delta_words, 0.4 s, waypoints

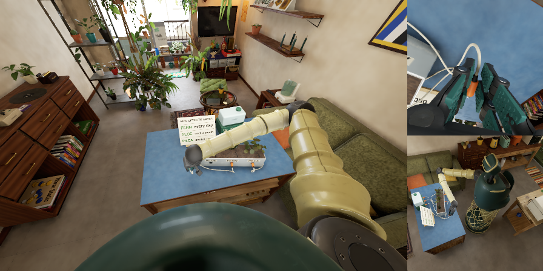R -84 717 405, -19 94 27, -94 -10 -32, 14. Base. Head -11 48. Camera 852, 0 74 67, 100 0 0

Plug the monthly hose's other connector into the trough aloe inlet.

R right 87 down 33 near 20 tipnear 7 cw 12 tipright 3 close 14 B500500500 E500500
